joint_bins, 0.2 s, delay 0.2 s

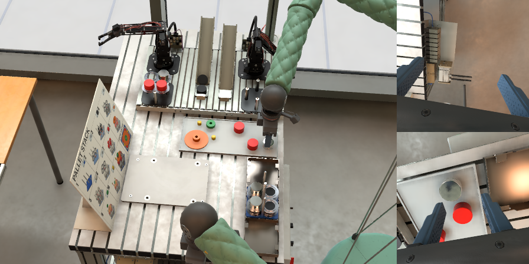R joints 82 46 -110 123 70 -71 75, 578 -144 52, 0 1 -100, -11 99 1, 54. L joints 66 71 -62 110 84 -97 36, 697 482 277, 0 0 -100, 0 100 0, 110. Torso joints 782. Base. Camera 566 1105 1601, 13 -61 -78, -98 -20 0

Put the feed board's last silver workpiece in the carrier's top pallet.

126 128 127 127 126 129 128 124 128 128 128 128 128 128 128 255 128 128 128 128
